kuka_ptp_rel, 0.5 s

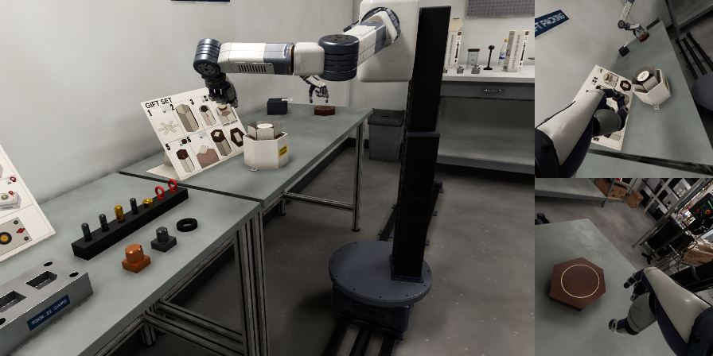R joints 68 77 -95 84 -86 101 9, 337 -542 911, -2 1 -100, -100 3 2, 46, tips 15 5 124, 15 89 125, 6 44 74, -10 41 66, -22 38 59. L joints 59 73 -55 74 -53 86 97, 503 441 1072, 3 -17 -99, -17 97 -17, 0, tips 33 -78 94, 29 -109 121, 5 -40 64, -10 -38 59, -22 -37 55. Torso joints 785. Base. Camera 114 1513 1327, 23 -89 -39, -97 -23 -5

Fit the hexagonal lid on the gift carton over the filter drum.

R: PTP_REL {A1 -2.50, A2 0.29, A3 -0.45, A4 -12.55, A5 -5.06, A6 -2.53, A7 -17.43}
R: GRIP(46.2)
L: PTP_REL {A1 -0.01, A2 0.00, A3 0.00, A4 -0.06, A5 0.02, A6 0.02, A7 -0.05}
